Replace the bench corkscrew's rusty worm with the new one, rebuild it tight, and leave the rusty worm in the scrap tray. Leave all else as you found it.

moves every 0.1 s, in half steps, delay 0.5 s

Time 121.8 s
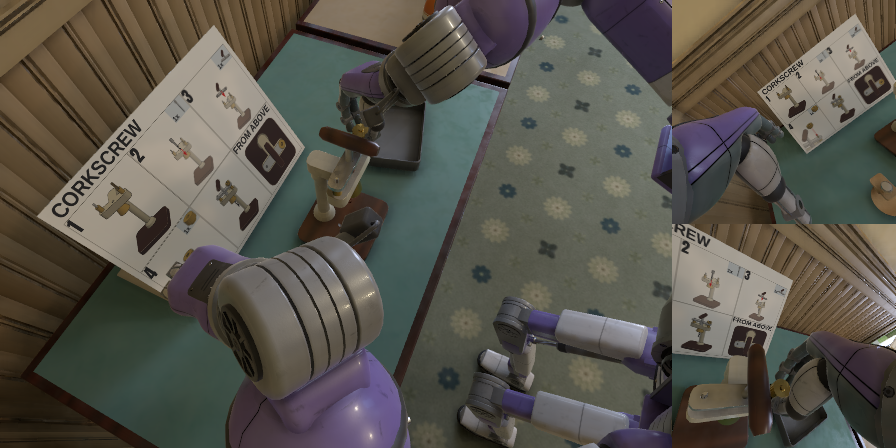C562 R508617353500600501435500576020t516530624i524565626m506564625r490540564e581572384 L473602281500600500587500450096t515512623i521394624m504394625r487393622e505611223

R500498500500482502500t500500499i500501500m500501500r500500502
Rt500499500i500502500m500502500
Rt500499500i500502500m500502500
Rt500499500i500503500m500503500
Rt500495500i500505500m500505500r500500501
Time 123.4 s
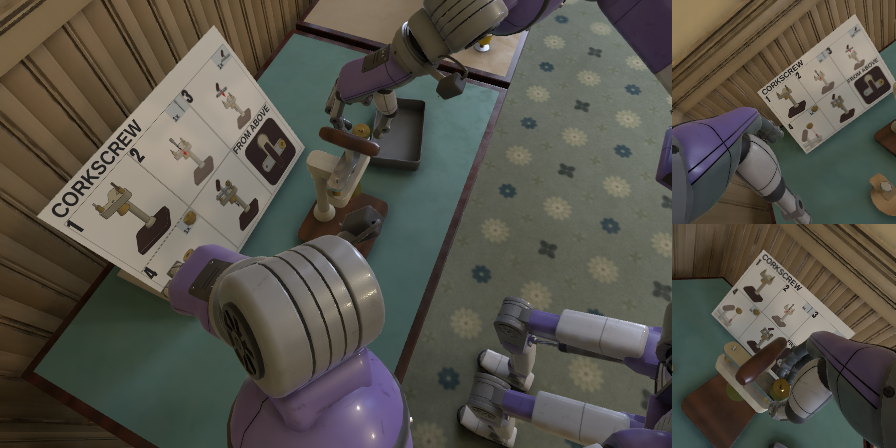C562 R508617353501600499405501533033t515523624i524572625m506571625r490540566e589576392 L473602281500600500587500450096t515512623i521394624m504394625r487393622e505611222

R500500500502518499500
hold
R500500498
Rt500503500i500497500m500498500
Rt500505500i500495500m500496500
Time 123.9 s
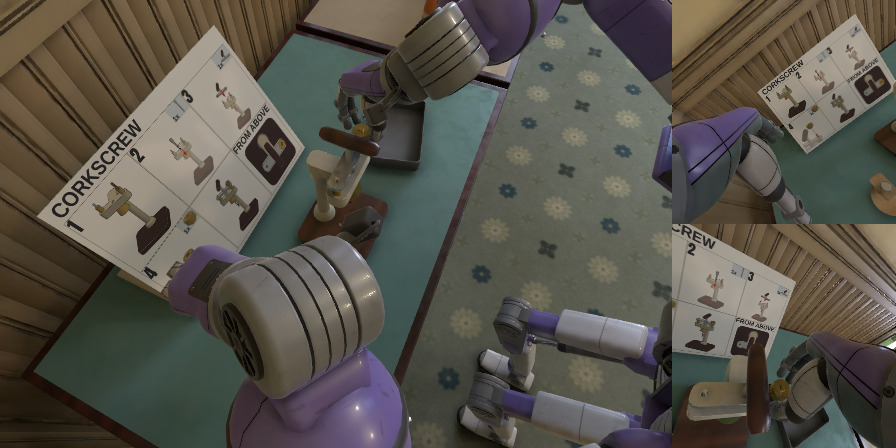C562 R508617353499600500454500589033t515523624i524572625m506571625r490540566e577571380 L473602281500600500587500450096t515512623i521394624m504394625r487393622e505611223

Ri500495500m500496500
Rt499504500i500495500m500496500
Rt499504500i500495500m500496500
Rt500499500i500495500m500496500
R500498500500494500500t500499500i500500499m500495500
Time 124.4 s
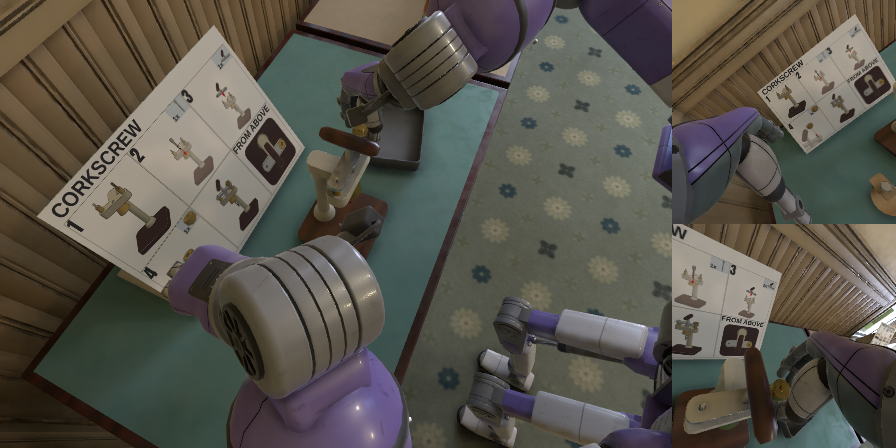C562 R508617353500600501457500590030t516524624i524570625m506570625r490540566e576571379 L473602281500600500587500450096t515512623i521394624m504394625r487393622e505611223

R500498500498464500500t500505499i499497499m500499500
R500498498498430500500t501514497i499493498m500496498r500500498
R500498498500416500500t501517496i499491498m500494497r500500497
R500498500500414502500t501516495i499490497m500493496r500500497
R500496500500414502500t501517494i498489497m500491496r500500497
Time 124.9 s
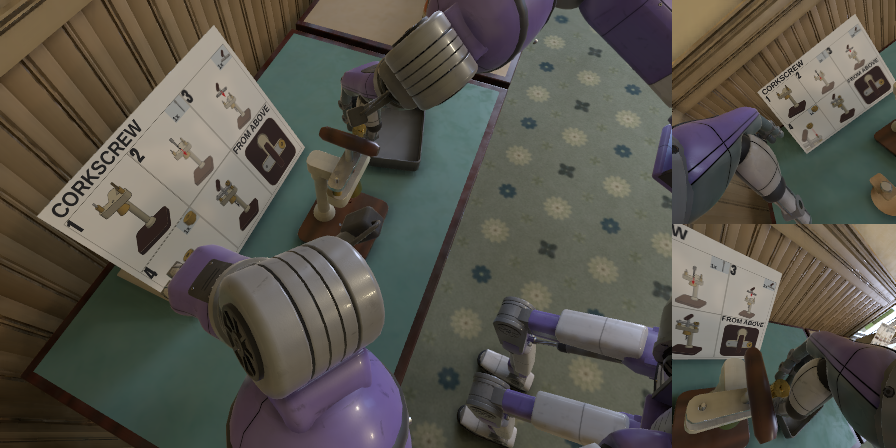C562 R508617353500600501457499590022t515527625i524564626m506564625r490540566e576571380 L473602281500600500587500450096t515512623i521394624m504394625r487393622e505611223

R500496500500420500500t501515495i498491497m500493497r500500497e543522533
R498496500500450500500t502517495i498490497m500492497r500500497
Rt502519494i498489497m500491497r500501497
Rt502521493m500491496r500501497
R500496498
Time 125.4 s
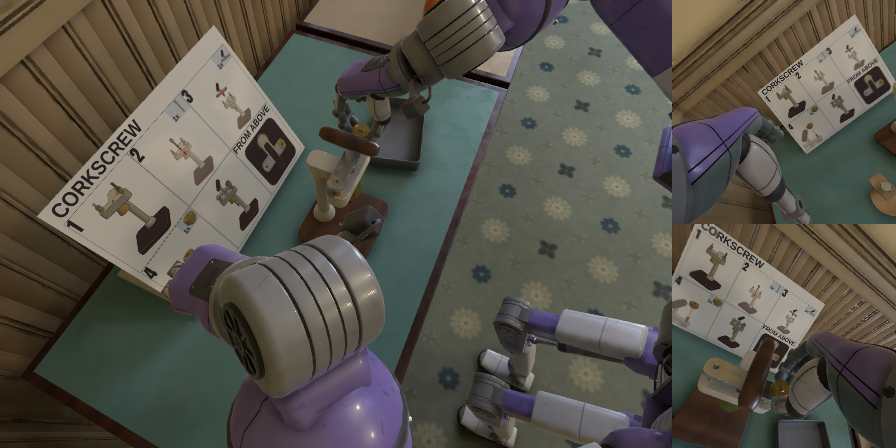C562 R508617353500600500410500543019t515530624i524564625m506563625r490540563e589577392 L473602281500600500587500450096t515512623i521394624m504394625r487393622e505611223

Rt501516495i499492497m500493497
Rt500505499i500497499m500498499r500500501
Rt500499500i500501500m500501500
Rt500499500m500501500
Rt500498500i499502500m500501500
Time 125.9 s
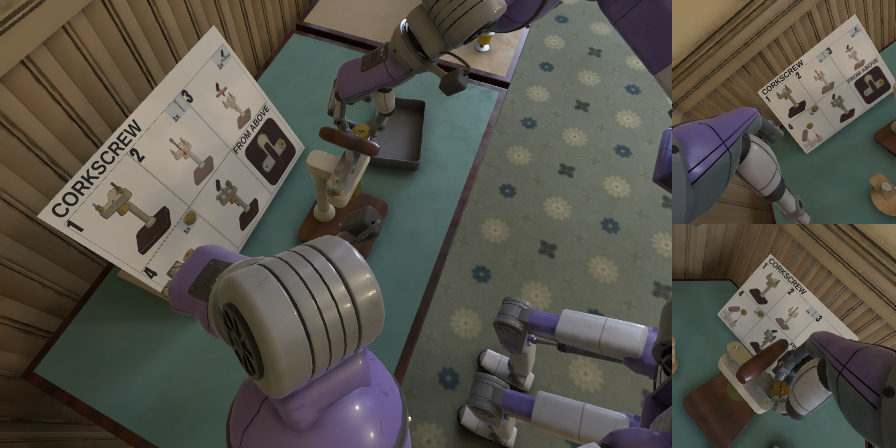C562 R508616353500600500401500515019t515529624i524563626m506563625r490541557e592578394 L473602281500600500587500450096t515512623i521394624m504394625r487393622e505611223

Rt500498500i500503500m500502500
Rt500495500i500506500m500506500r500499501
Ri500506500m500507500r500499504
Rm500504500r500499506
Ri500501500r500500505
R500500500500504500500r500500503
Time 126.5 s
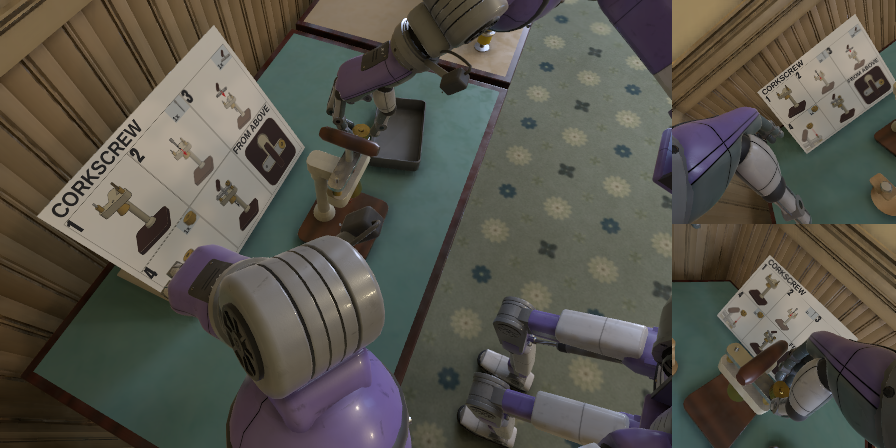C562 R508616352500600500401500515025t515526625i524566626m506566626r490541558e592578394 L473602281500600500587500450096t515512623i521394624m504394625r487393622e505611223

R500502500500534500500r500500502
R500502498500568500500
R499500498500584500500
R498500500500590500500
R500502500500588500500
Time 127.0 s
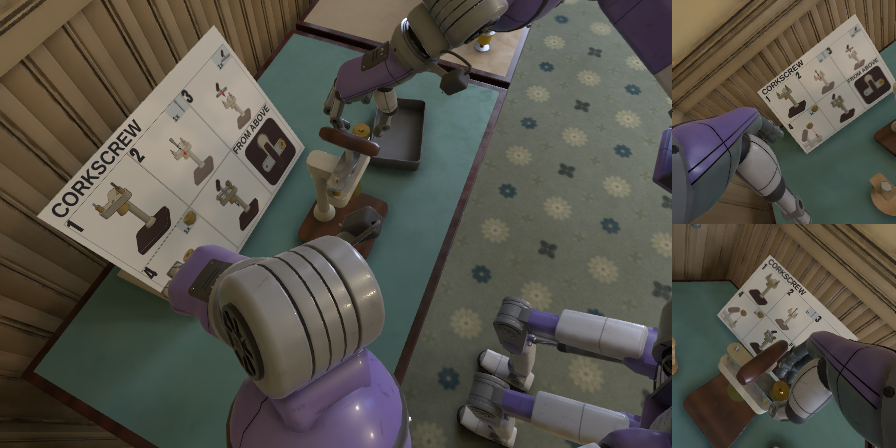C562 R508616353500600500401500516034t515522624i524571626m506572626r490540565e592578394 L473602281500600500587500450096t515512623i521394624m504394625r487393622e505611223

R502502500502580500500
R500500500502550500500
hold
hold
Rt500503500i500496500m500497500
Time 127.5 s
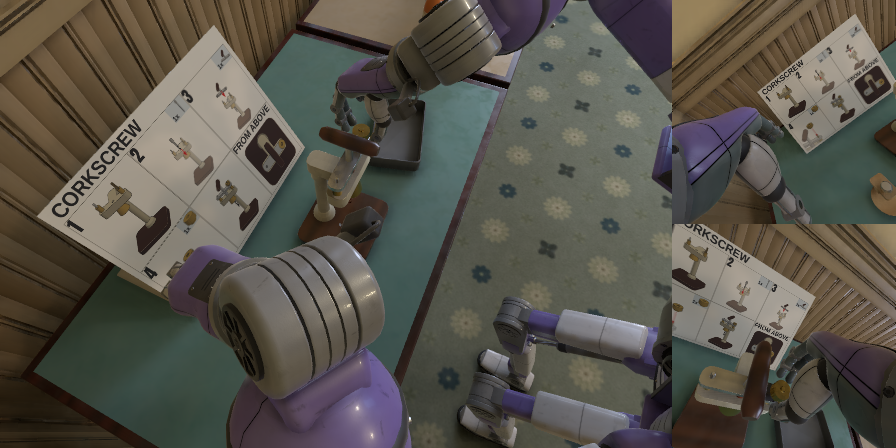C562 R508616352500600499438500579034t515522624i524571626m506572626r490540566e580572384 L473602281500600500587500450096t515512623i521394624m504394625r487393622e505611223

Rt500506500i500494500m500494500
Ri500494500
Rt500505500i500494500m500494500
Rt500505500i500494500m500494500
Rt500501499i500498499m500499499
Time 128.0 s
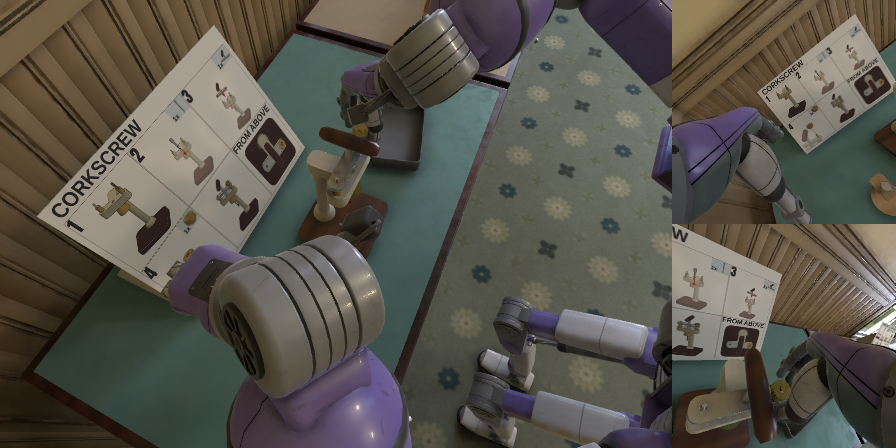C562 R508616353500600500457500590033t515523624i524570626m506571626r490540566e576571379 L473602281500600500587500450096t515512623i521394624m504394625r487393622e505611223

Rt501508498i499495498m500496498r500500499
Rt501517495i498492497m499493496r500500497
R500500498500494500500t502521493i498489497m499490496
R500498500500464500500i498489496r500500497
R500498500500432500500i498487496m500490496r500500497
R502498500500416500500e555512553
R502496500498414500500r500500497
